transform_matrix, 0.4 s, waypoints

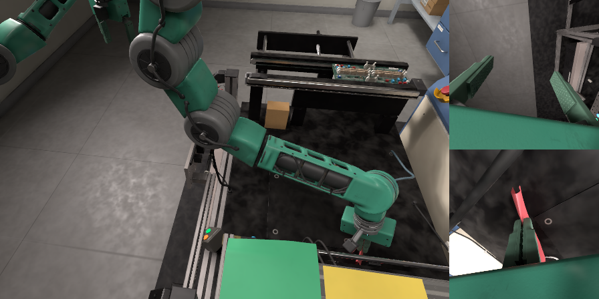R 70 -686 662, -1 -24 -97, 3 97 -24, 2. L 220 210 954, 2 0 -100, -1 -100 0, 104. Base. Camera -380 -517 1411, 58 33 -74, 49 -87 0
right matrix: -1.000 0.028 -0.007 0.070 0.029 0.970 -0.243 -0.686 0.000 -0.243 -0.970 0.662; gripper: 0.002
left matrix: 1.000 -0.010 0.024 0.220 -0.010 -1.000 -0.004 0.210 0.024 0.004 -1.000 0.954; gripper: 0.104
base: 0.000 0.000 0.000

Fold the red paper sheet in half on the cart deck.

right matrix: -0.952 0.276 -0.130 0.063 0.305 0.870 -0.388 -0.667 0.006 -0.409 -0.912 0.666; gripper: 0.000
left matrix: 1.000 -0.010 0.024 0.220 -0.010 -1.000 -0.005 0.210 0.024 0.005 -1.000 0.954
